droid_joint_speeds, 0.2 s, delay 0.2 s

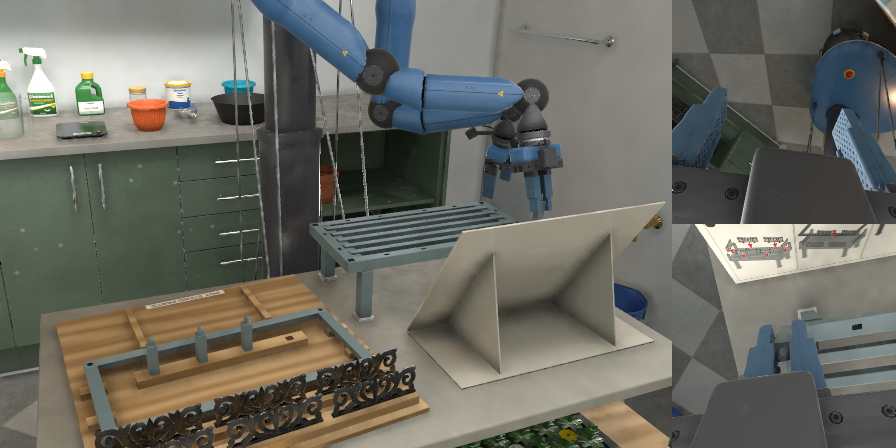R joints -46 47 43 -17 -79 57, 577 210 1042, 34 -5 -94, -16 -99 0, 15. L joints 35 -11 115 -14 -108 -17, 267 408 968, -21 15 -97, 34 -92 -21, 94. Torso joints 845. Base. Camera 1412 -826 1492, -78 50 -37, 53 85 2

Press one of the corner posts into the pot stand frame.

[-0.03, -0.01, -0.02, -0.04, 0.00, 0.04, 1.00, 0.01, 0.00, -0.01, 0.00, 0.00, 0.00, 0.00, 0.000, 0.000, 0.000, 0.00]
